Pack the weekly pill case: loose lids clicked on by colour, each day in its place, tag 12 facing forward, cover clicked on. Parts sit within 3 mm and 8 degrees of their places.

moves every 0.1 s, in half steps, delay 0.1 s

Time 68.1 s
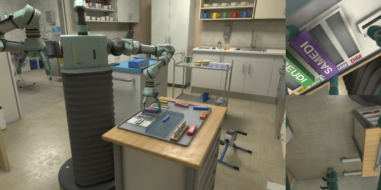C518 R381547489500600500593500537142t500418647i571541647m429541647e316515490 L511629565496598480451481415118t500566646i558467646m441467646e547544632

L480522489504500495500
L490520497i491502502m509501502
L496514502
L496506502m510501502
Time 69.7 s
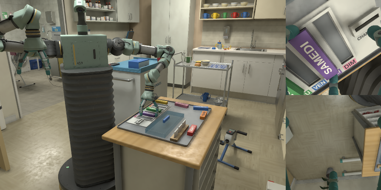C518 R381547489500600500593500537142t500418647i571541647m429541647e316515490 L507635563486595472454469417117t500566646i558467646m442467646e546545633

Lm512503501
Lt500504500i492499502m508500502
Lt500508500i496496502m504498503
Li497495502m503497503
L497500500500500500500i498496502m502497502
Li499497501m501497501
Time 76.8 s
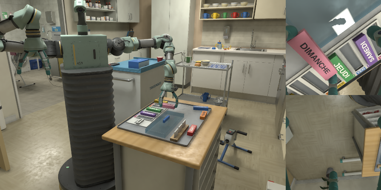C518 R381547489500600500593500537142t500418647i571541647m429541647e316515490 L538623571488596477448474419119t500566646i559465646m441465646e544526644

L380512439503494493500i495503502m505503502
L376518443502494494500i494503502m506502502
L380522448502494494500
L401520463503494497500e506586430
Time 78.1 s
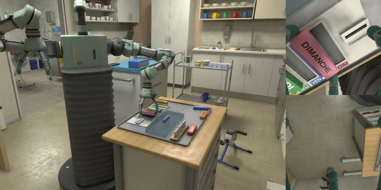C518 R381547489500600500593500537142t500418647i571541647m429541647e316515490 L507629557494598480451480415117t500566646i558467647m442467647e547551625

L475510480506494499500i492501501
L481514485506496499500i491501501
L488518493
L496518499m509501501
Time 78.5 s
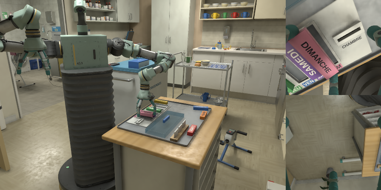C518 R380547489500600500593500537142t500418647i571541647m429541647e316515490 L503631553495598483454482413117t500566646i559467646m442467646e546557619

L497518503
L499512502i490501501
L499508502
L493502499i489501501
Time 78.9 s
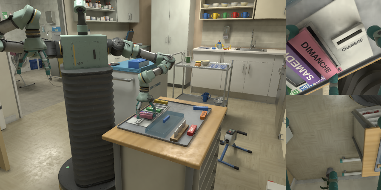C518 R380547489500600500593500537142t500418647i571541647m429541647e316515490 L503634553495599484454483413117t500566646i559467646m442467646e546559618

L488500498499500502500i489501502m510501502
L490500500496502505500
L496500502492502509500i489502502
L502502507486500514500
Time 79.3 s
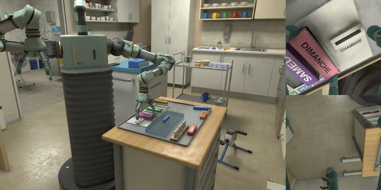C518 R380547489500600500593500537142t500418647i571541647m429541647e316515490 L502634553494598483454482413118t500566646i558466646m442467647e546560618

L505502509483500517500
L507502508485500516500i488503501m510502501
L505502507488500511500
Li487502501m511502501
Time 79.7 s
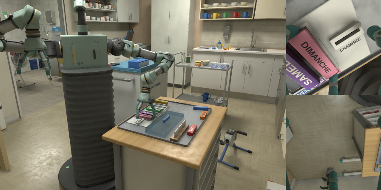C518 R381547489500600500593500537142t500418647i571541647m429541647e316515490 L502635553486596476455472415117t500566646i559467647m442466647e546556624

hold
L500500500499500502500
hold
hold
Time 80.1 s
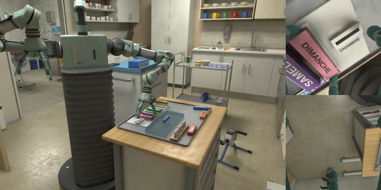C518 R380547489500600500593500537142t500418647i571541647m429541647e316515490 L502635553484595473456468416117t500566646i558467647m442467647e546555626

Lm512502501
Lt500508500i495497502m505497502
L499502502i496496502m504497502
Li498495502m503496502
L499502502i499496501m503497501
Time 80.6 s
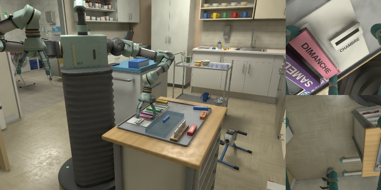C518 R380547489500600500593500537142t500418647i571541647m429541647e316515490 L502635553484595472456468416124t500573647i558466648m440464647e546555626

Li500496501m502498501
Li501496500
Li502495500m501499500
Li503495499m500499500
Li503495499m499499500
Li502496499m498500500
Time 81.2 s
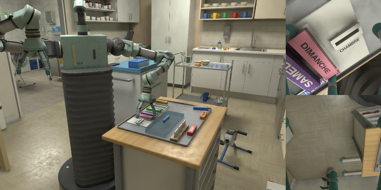C518 R380547489500600500593500537142t500418647i571541647m429541647e316515490 L503635553484595472456468416129t500574646i562462648m440462648e546555626

L497492503i502498499m498500499
L497480503m498500499
L499462502i501500499m498500499
L502446501i500502499
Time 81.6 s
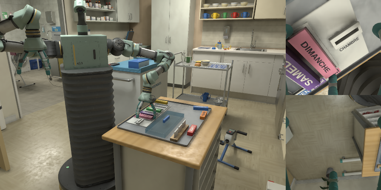C518 R381547489500600500593500537142t500418647i571541647m429541647e316515490 L502634553483595473456468416132t500574646i564460647m438462647e546554626

L518438507500498500500t500501501i501502500m498500500
L543438517500496500500t500501500i501502500
L576452531500494500500m499500500
L601470541497492500500
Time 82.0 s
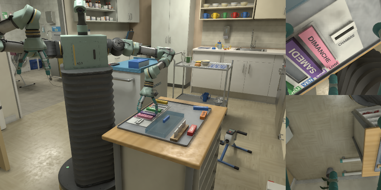C518 R380547489500600500593500537142t500418647i571541647m429541647e316515490 L506625555484595473457468415134t500575647i565462646m435462647e547548629

L619484547497490500500
L629492551497490500500
L632496550498490499500
L633498552498490499500
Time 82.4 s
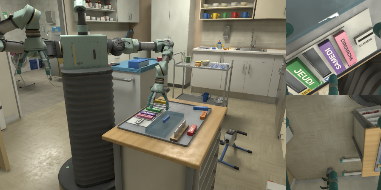C518 R381547489500600500593500537142t500418647i571541647m429541647e316515490 L526622562484594471462467414134t500575646i565462646m435462647e546534639

L632498550498488499500
L632496553498488499500
L630496552498490499500
L630496552498490499500
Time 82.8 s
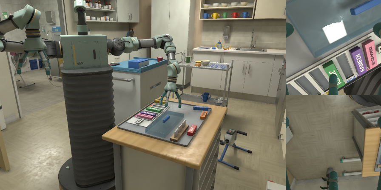C518 R381547489500600500593500537142t500418647i571541647m429541647e316515490 L548622570487594469467467412134t500575646i565462646m435462647e544526644

L630496552498490499500
L630496552498490499500
L629496551497490497500
L629496551497490497500
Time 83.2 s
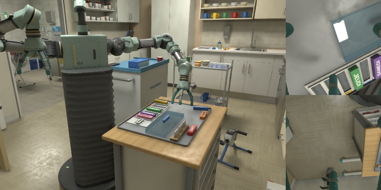C518 R381547489500600500593500537142t500418647i571541647m429541647e316515490 L570622578489594468472466410134t500575646i565462646m435462647e543525644

L629496551498490499500
L630498552498490499500
L621500547498490499500
L607504543498492499500
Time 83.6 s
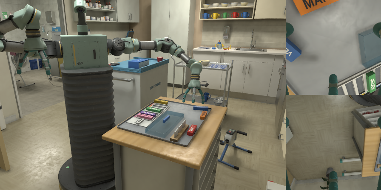C518 R381547489500600500593500537142t500418647i571541647m429541647e316515490 L592622586491594466478465409134t500575646i565462646m435462647e545532641

L592508539498492499500
L576508533500494497500
L558506527500494497500
L536504516
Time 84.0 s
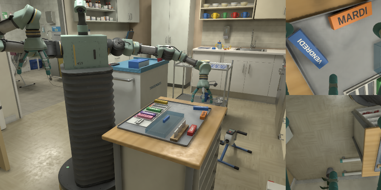C518 R381547489500600500593500537142t500418647i571541647m429541647e316515490 L608624591492593464481464409134t500575646i565462646m435462647e547544630

hold
L503498505
L499496504
hold
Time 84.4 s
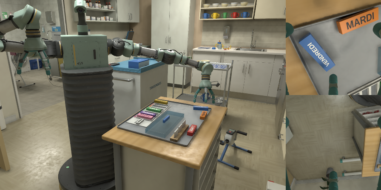C518 R381547489500600500593500537142t500418647i571541647m429541647e316515490 L611625593493593464482464409134t500575646i565462646m435462647e548550622

hold
hold
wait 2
L494494501
hold
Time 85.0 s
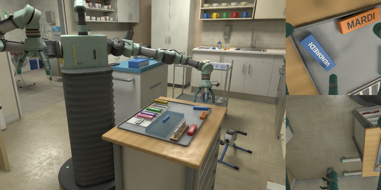C518 R381547489500600500593500537142t500418647i571541647m429541647e316515490 L611625593493593465482464408134t500575646i565462646m435462647e548550621

hold
hold
L494498501
L482506503
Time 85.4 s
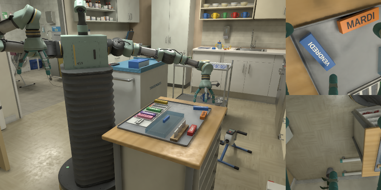C518 R381547489500600500593500537142t500418647i571541647m429541647e316515490 L611624593493593465482464408134t500575646i565462646m435462647e548550622

L469518506
L464528507500498500500
L471534504
L480536502
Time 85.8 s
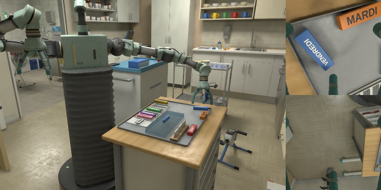C518 R381547489500600500593500537142t500418647i571541647m429541647e316515490 L607628594493593465482464408134t500575646i565462646m435462647e547548628

L489536501t500495500i496502500m503502500
L493530499t500494500i495503500
L497520500m503502499
Li496503500m503502499
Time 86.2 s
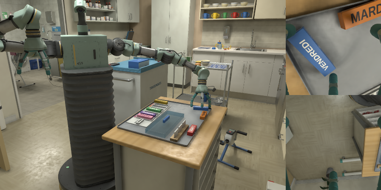C518 R381547489500600500593500537142t500418647i571541647m429541647e316515490 L606634594493593465483464408125t500570646i561465647m438464647e547550629

Lt500499500i496502500m503502500
Lt500498500m503502500
Lt500497500i499500500m501500500
Lt500499501i495502501m506503501
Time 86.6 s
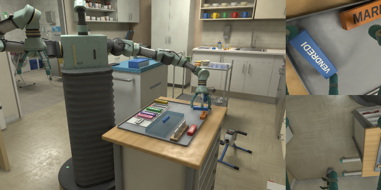C518 R381547489500600500593500537142t500418647i571541647m429541647e316515490 L606635594493593465483464408120t500568647i559467646m440466646e546552628

L496494502t500496502i490505502m510505502
L496484502t500493502i486508502m514508502
L494468501m514507502
L484450500500502500500t500496500
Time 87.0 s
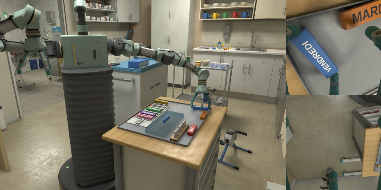C518 R381547489500600500593500537142t500418647i571541647m429541647e316515490 L606634594493593465483464408113t500562648i558470647m441470647e546551628

L468440495501504498500
L439438489501506498500t500506498i500496499m501496499
L411444482503508497500i500495499
L387458478504510498500i499495499m501495499e482396560
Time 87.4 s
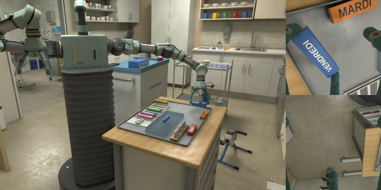C518 R381547489500600500593500537142t500418647i571541647m429541647e316515490 L601626592494594466480465408114t500562648i559470647m441469647e546541635

L368474472505512497500i498496500m503497500e481414549
L356488468505514497500i497498500m503498500
L350496469505516497500m504499500
L349498470505516497500i496500500
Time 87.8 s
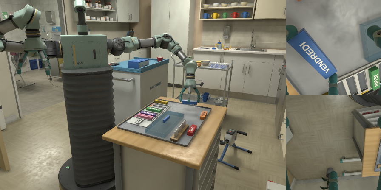C518 R381547489500600500593500537142t500418647i571541647m429541647e316515490 L580622588494595469473469409120t500566647i559465646m441465646e543524644

L350498469505516497500i496501501m504501501
L350498469505516497500i495501501
L350498469505516497500i495502501m504502501
L350502469505514497500m505502501
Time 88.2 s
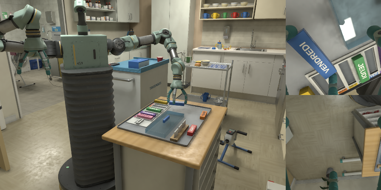C518 R381547489500600500593500537142t500418647i571541647m429541647e316515490 L556622583494596473464473411119t500566647i559465646m441465646e542516646

L350508469505514497500i494502501m505502501
L355516470505514497500i494502501m506502501
L362522470505514497500i494503501m506503501
L385520474503512497500i494503501
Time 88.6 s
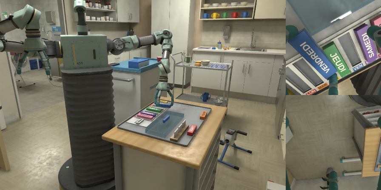C518 R381547489500600500593500537142t500418647i571541647m429541647e316515490 L532624579494597477456477413119t500566647i559466646m441466646e543518644

L414516482503508497500
L449510490i493502501m507502501
L473504496
hold
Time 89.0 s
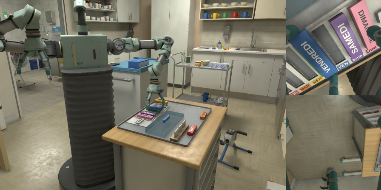C518 R381547489500600500593500537142t500418647i571541647m429541647e316515490 L518627576494598479452479415118t500566647i558467646m441467646e545529641

Li492502501m508502501
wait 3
Lm509502501
L502498501i491502501
Li491502502
Lm509501501
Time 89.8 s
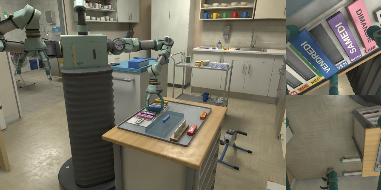C518 R381547489500600500593500537142t500418647i571541647m429541647e316515490 L518628575494598479452479415117t500566647i558467646m442467646e545530640

L500498503m510501501
Li490501501
hold
hold
L488500496501500498500m510502501
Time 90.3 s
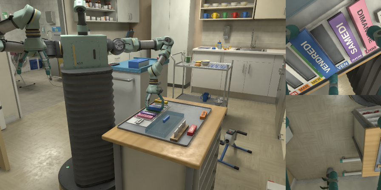C518 R381547489500600500593500537142t500418647i571541647m429541647e316515490 L518628576494598479452479415117t500566647i558467647m442467646e545530641

L479502488503500497500m511502501
L470506480503498497500i489501500
L470508480503498497500
L477512487503498497500
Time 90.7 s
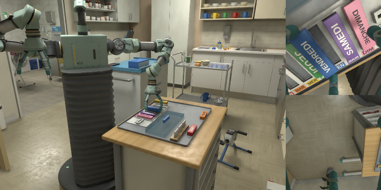C518 R381547489500600500593500537142t500418647i571541647m429541647e316515490 L515629574495598480452481414117t500566647i558467647m442467646e546534639

L487516494
L493518499m512502501
L496518502
L497512500i488502501
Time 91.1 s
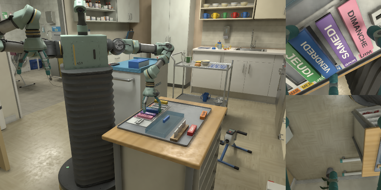C518 R381547489500600500593500537142t500418647i571541647m429541647e316515490 L513632572497598481452482414117t500566647i558467646m442467646e546540637

L497508500
L493502499
L488500498m513502501
L489500501496500505500
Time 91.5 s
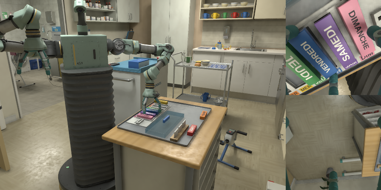C518 R381547489500600500593500537142t500418647i571541647m429541647e316515490 L513633572497598481452482414117t500566647i558467646m442467646e546542637

L495500503491502511500
L504502508487502516500i487502502
L505502509483500517500
L505502509486500514500i486502502m512502502
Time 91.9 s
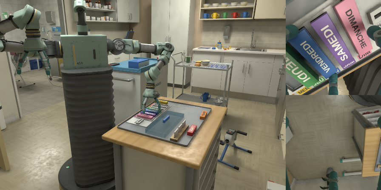C518 R381547489500600500593500537142t500418647i571541647m429541647e316515490 L512634572491597477453475415117t500566647i559467646m443467646e546540638

L505500507488500511500
Li485502501
hold
L499500502499498502500i485502501m513502501
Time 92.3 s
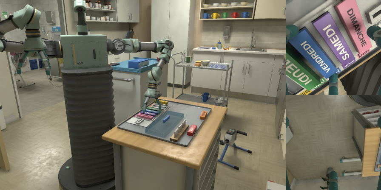C518 R380547489500600500593500537142t500418647i571541647m429541647e316515490 L513634573485595471454468417117t500566647i558467647m442467647e545535640

L499500502
hold
Li485501501
Lt500508500i492497502m506498502
Li493496503m505497503
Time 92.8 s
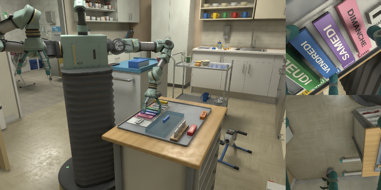C518 R381547489500600500593500537142t500418647i571541647m429541647e316515490 L513634573484594471455467417117t500566647i558467647m442467647e545534640

Li494495503m504496503
Li495496502m503497502
Li496497501m502498501
Li497498500m501499500
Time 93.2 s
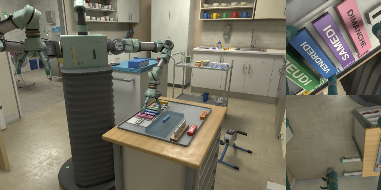C518 R381547489500600500593500537142t500418647i571541647m429541647e316515490 L513634573484594471455467417126t500574647i559463648m441463649e545534640

Li498498500m500499499
L497498500i499499500
L497492500i500499500m499499499
L497480500i501499499m498500499
L498466499i501499499m497500499
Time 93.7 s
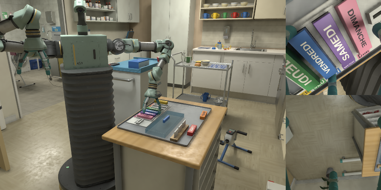C518 R381547489500600500593500537142t500418647i571541647m429541647e316515490 L513634573484594471455467417128t500574647i560462648m440462648e545535640

L501452498i502500499m497501499
L513452487501504496500t500503500i506499499m495499499
L532464470502508491500i506500499
L555476445504512485500
